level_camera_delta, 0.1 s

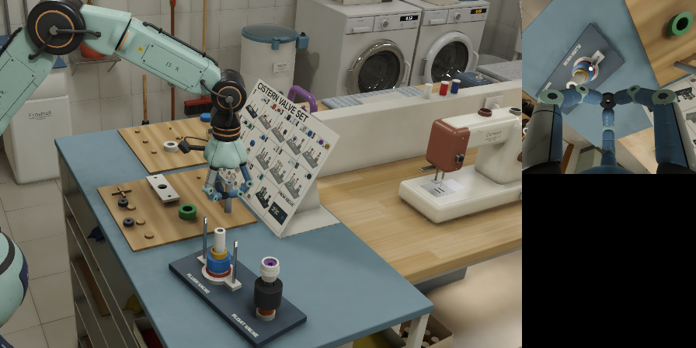R -38 717 1196, 0 100 0, 56 0 83, 20, tips 0 -19 132, 15 8 132, -16 8 132. Base. Camera 902, 3 48 88, 100 -6 0

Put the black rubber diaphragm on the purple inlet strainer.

R517499467499500500485t500502499i497499498m504497497 B500500500
